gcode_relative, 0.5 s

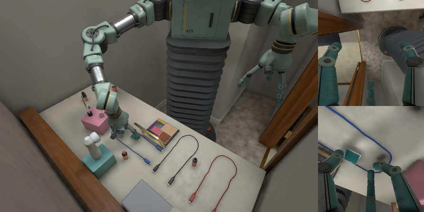R 506 -290 30, -20 5 -98, -34 -94 2, 54, tips 0 -77 146, 12 7 147, -12 7 147. L 359 275 260, 0 0 -100, 0 -100 0, 142, tips 0 82 147, 71 -41 147, -71 -41 147. Base. Camera 950 4 652, -71 -18 -68, -22 97 -3

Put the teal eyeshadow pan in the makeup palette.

T1 G91 G1 X-2.8 Y5.3 Z-7.2
